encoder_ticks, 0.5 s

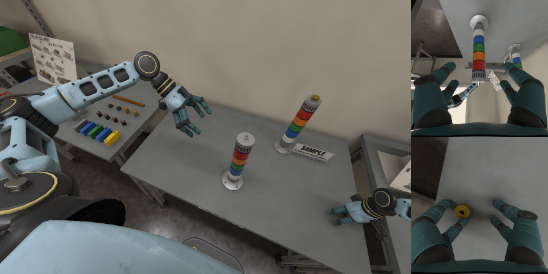R joints 76 52 -122 66 100 -47 -105, 477 -419 18, 1 0 -100, -46 89 -1, 71, tips 19 -58 130, 19 30 131, -19 29 131, -19 -30 131. L joints 62 73 -59 108 121 -71 -150, 449 199 336, 3 -70 -72, 100 4 0, 80, tips 19 48 131, 19 -48 131, -19 -48 131, -19 48 131. Torso joints 753. Base. Camera 123 31 708, 57 26 -78, 41 -91 0
2915,2645,654,2804,3191,1519,856,71,19,-58,130,19,30,131,-19,29,131,-19,-30,131,2750,2877,1379,3274,3421,1235,343,80,19,48,131,19,-48,131,-19,-48,131,-19,48,131,753,0,0,2048

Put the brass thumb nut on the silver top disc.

2915,2645,654,2804,3191,1519,856,71,19,-58,131,19,29,131,-19,30,131,-19,-30,131,2750,2878,1379,3274,3421,1235,343,80,19,48,131,19,-48,131,-19,-48,131,-19,48,131,753,0,0,2048
